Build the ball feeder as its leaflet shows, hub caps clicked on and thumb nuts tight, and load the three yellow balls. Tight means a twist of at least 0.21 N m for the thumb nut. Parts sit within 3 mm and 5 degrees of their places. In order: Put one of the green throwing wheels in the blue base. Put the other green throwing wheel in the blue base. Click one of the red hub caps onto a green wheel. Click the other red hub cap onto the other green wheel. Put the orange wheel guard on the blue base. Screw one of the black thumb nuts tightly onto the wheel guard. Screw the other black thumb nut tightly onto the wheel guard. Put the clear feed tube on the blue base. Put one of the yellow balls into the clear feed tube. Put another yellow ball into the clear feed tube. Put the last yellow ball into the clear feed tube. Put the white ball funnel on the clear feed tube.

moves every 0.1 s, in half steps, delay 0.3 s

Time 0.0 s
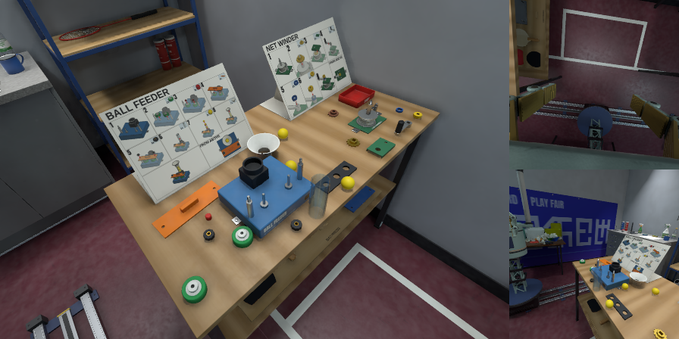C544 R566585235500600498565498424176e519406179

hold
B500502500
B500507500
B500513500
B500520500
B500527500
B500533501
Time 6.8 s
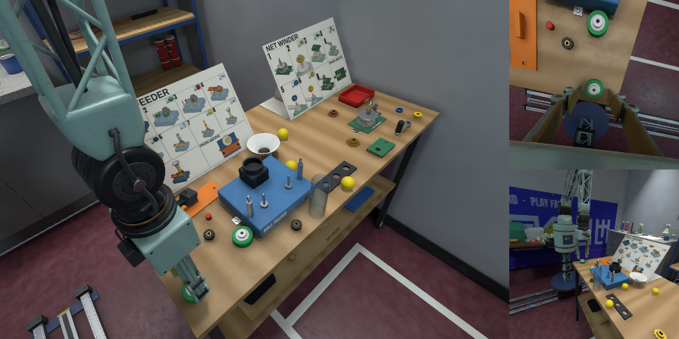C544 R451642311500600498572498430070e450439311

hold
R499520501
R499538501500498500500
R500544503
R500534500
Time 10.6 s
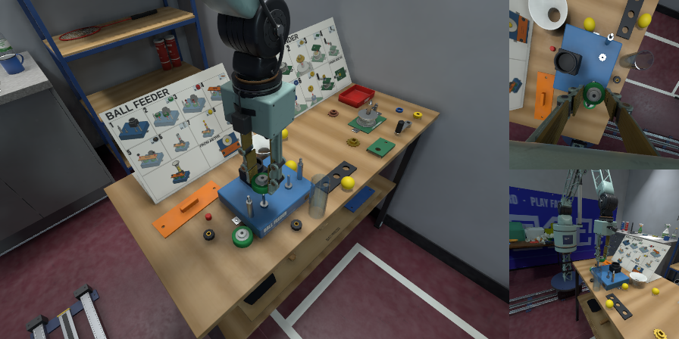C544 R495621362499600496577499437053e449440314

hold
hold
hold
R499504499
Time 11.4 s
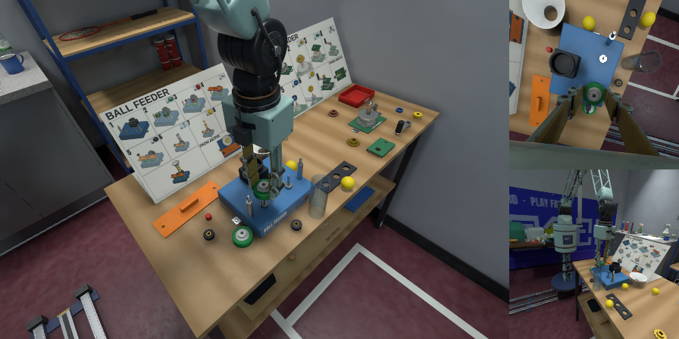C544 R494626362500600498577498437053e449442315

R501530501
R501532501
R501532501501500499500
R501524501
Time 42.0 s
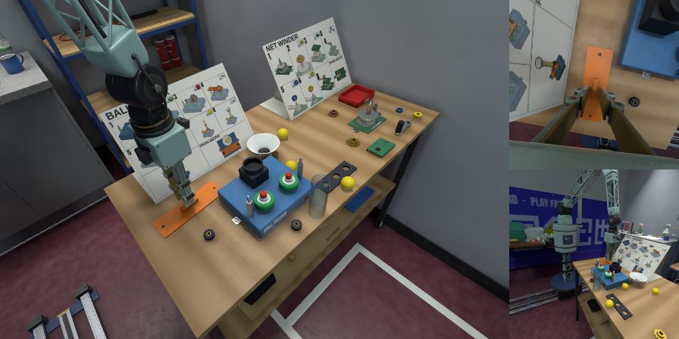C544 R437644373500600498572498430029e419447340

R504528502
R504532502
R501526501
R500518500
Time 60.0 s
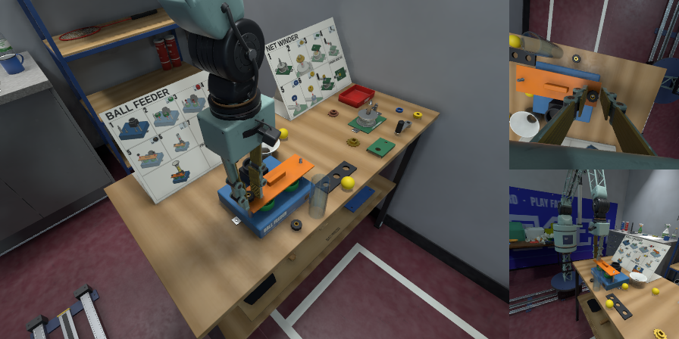C544 R487622349498600501430499429033e447434309

R470500517
R496500481
R527500456
R540500460
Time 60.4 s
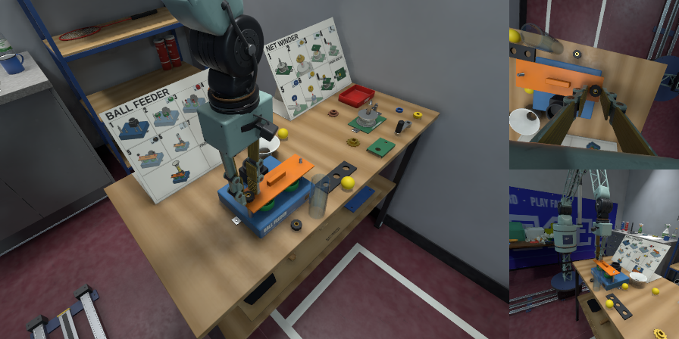C544 R482622356497600499430497429033e442435314

R529500484
R504498519
R473500544
R462500541
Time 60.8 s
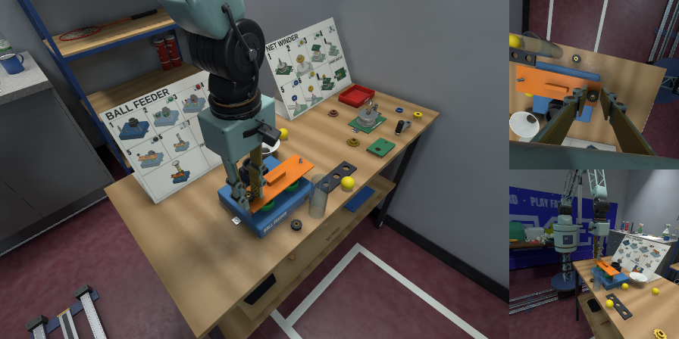C544 R487622349498600501430499429033e447434309

R470500517
R498500483
R530500459
R542500460
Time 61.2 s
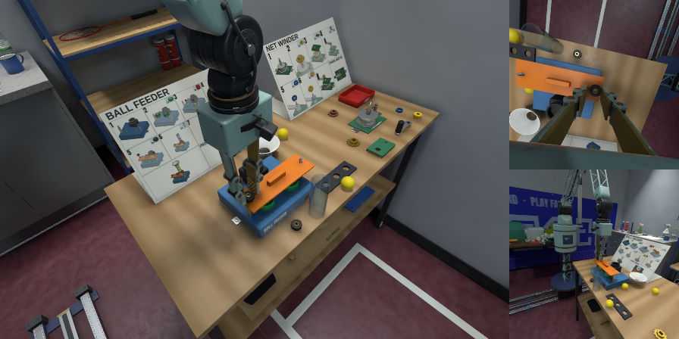C544 R482622356498600499430498429033e442435314

R532500484
R504500519
R470502544
R459500541
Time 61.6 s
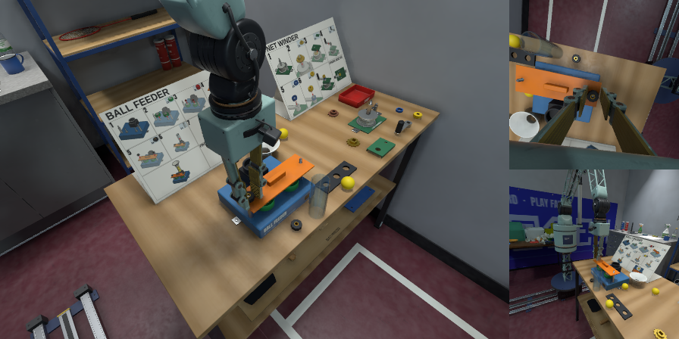C544 R488622349498600500429499429033e447434309

R467500514
R494500481
R527500458
R538502459
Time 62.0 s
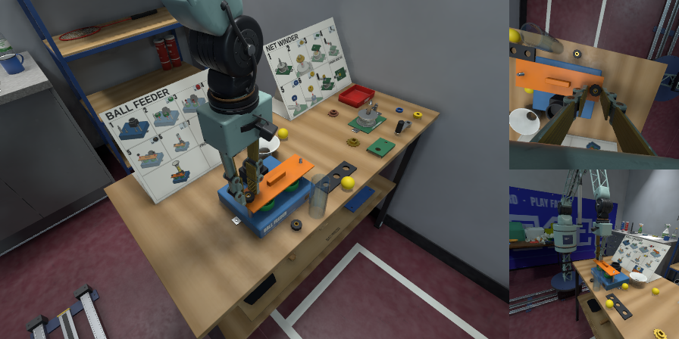C544 R482622356498600499430498429033e442435314

R530502483
R504500519
R472500543
R458498540
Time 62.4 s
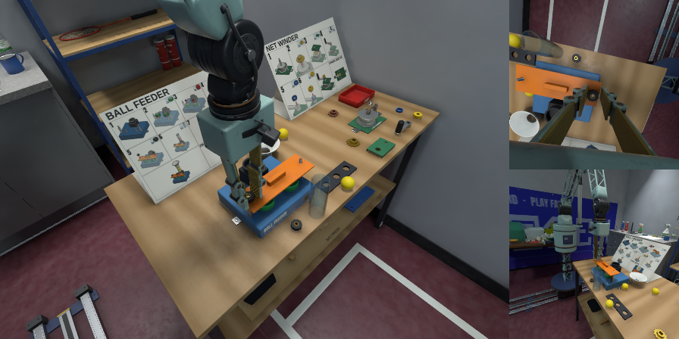C544 R487622350498600501430499429033e447434309

R467500514
R482500492
hold
R495500494
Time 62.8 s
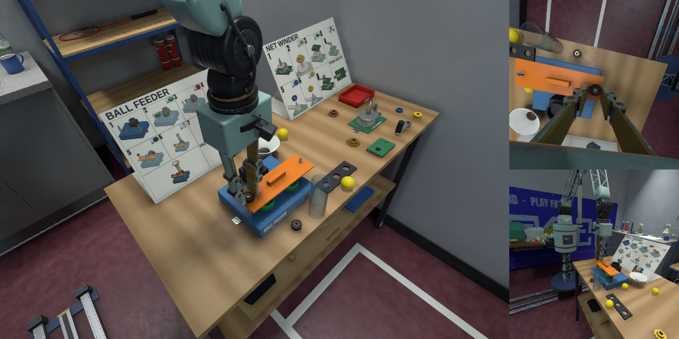C544 R481623356498600499430497429033e442435314

R495500494
R495500494499502501500
R508500482
R528502460
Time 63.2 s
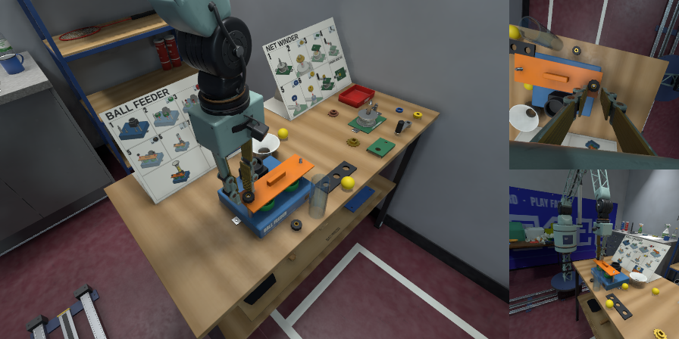C544 R481623355498600501430499429034e442434313

R538502459
R530502483
R505502517
R473502542
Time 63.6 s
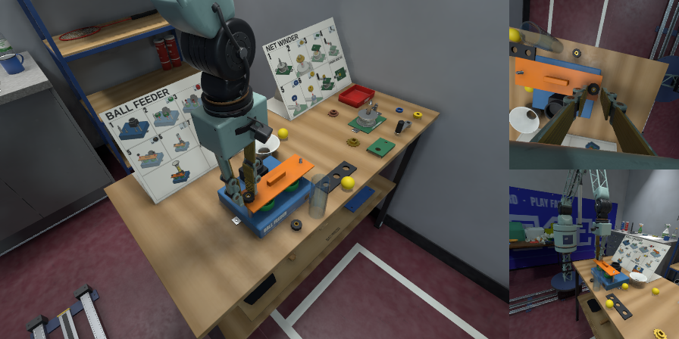C544 R485623351499600501430500429035e446434310

R460500540
R468500516
R495500480
R527500458
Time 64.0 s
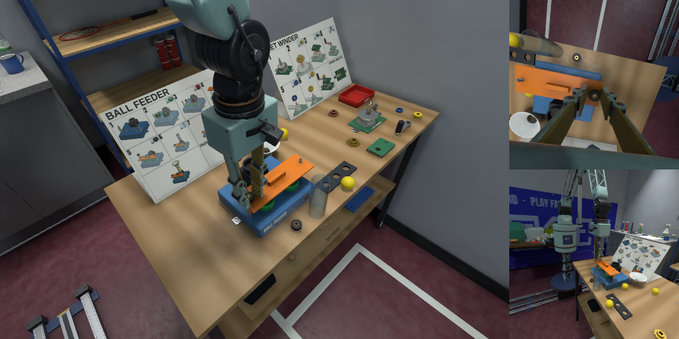C544 R483623355497600500429498429034e443435314

R538500459
R532500481
R507500513
R473502542
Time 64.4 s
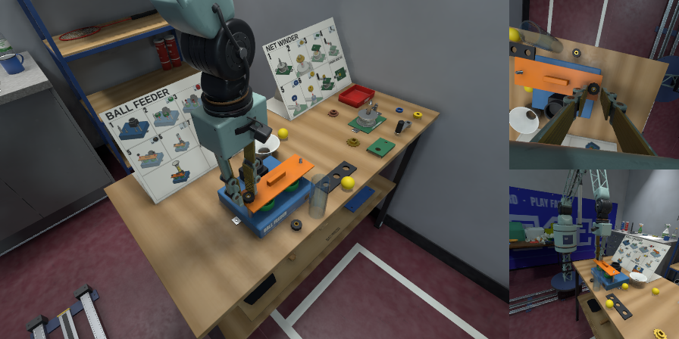C544 R485623352499600501430499429034e446434310

R460500540
R465500516
R492500480
R526500457
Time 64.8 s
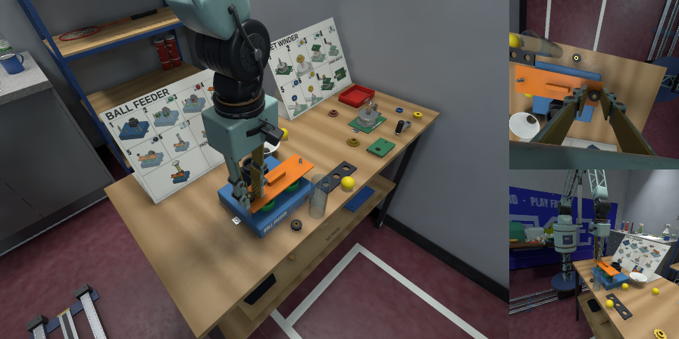C544 R484623354497600498429496429034e443436314

R530500459
R512500486
R491502511
R491502511
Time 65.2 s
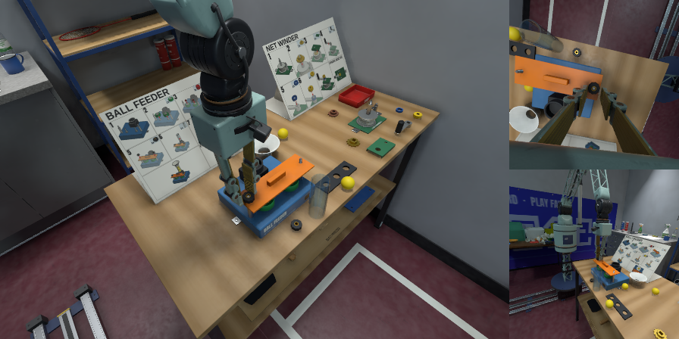C544 R484623352499600502430500429035e445434310

hold
hold
hold
R500500500500500500467
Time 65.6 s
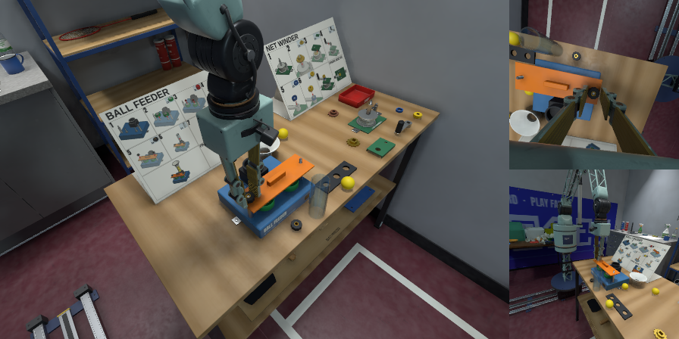C544 R484623353498600500429499429033e445435312

hold
hold
hold
hold
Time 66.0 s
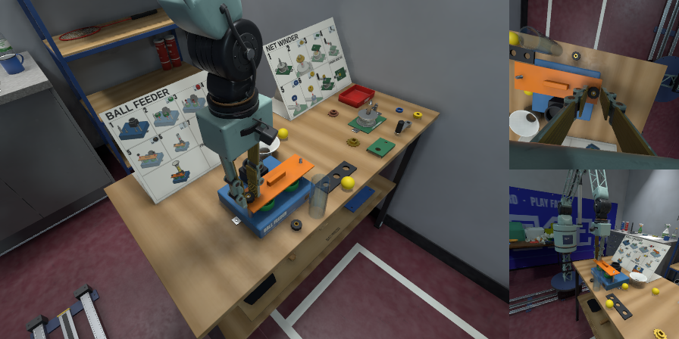C544 R484623353498600500429499429029e445435312

hold
R499500499500514500500
R499500499500538500500
R499500499500556500500
R499500499500562500500
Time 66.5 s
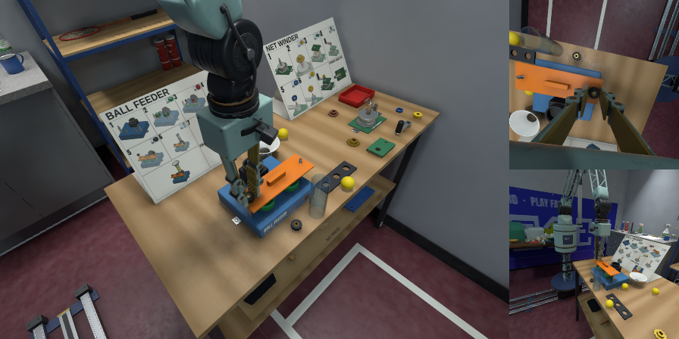C544 R484623353498600500429499430028e445435312

R499500499499548501500
R499500499499524501500
hold
hold
